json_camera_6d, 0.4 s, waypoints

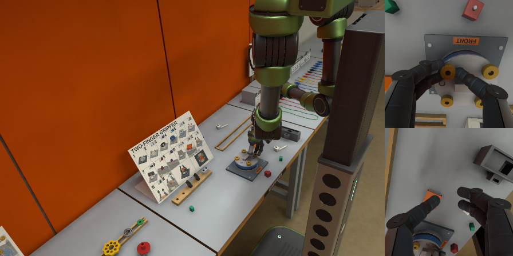R 426 -30 1694, 10 83 56, 98 1 -19, 27, tips 0 -23 146, 12 21 146, -12 22 146. L 327 137 1545, 12 82 56, -67 48 -56, 16, tips 0 17 145, 12 -15 146, -12 -15 146. Base. Camera 1883, -10 -82 -56
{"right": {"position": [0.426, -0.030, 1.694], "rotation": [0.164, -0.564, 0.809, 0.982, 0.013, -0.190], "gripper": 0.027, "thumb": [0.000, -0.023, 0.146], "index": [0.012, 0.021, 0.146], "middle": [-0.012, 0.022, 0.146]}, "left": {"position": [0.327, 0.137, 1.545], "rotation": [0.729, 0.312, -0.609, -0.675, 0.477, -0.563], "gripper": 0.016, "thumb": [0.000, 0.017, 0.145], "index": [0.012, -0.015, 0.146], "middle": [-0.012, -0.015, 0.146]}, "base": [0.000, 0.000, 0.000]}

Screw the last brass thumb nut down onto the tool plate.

{"right": {"position": [0.426, -0.030, 1.693], "rotation": [0.154, -0.565, 0.811, 0.983, 0.006, -0.182], "gripper": 0.027, "thumb": [0.000, -0.021, 0.146], "index": [0.012, 0.021, 0.147], "middle": [-0.012, 0.021, 0.146]}, "left": {"position": [0.326, 0.136, 1.547], "rotation": [-0.278, 0.555, -0.784, -0.955, -0.071, 0.288], "gripper": 0.001, "thumb": [0.000, 0.009, 0.143], "index": [0.012, -0.010, 0.144], "middle": [-0.012, -0.010, 0.145]}, "base": [0.000, 0.000, -0.001]}
